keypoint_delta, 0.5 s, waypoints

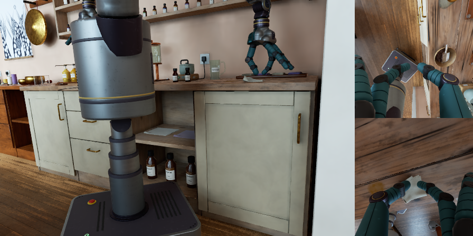R 472 33 1427, -1 100 0, 68 1 -73, 20, tips 0 -26 232, 37 158 212, 0 23 235, -37 164 207. L -558 -184 1719, -1 100 1, 61 0 79, 22, tips 0 27 232, 37 -160 210, 0 -24 234, -37 -164 207. Camera 992, -1 20 98, 100 5 0

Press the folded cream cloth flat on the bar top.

R500527501501501504501500492t500500500i500506494m500500501r500500499 L500500500t500500500i500495495m500501500r500500500
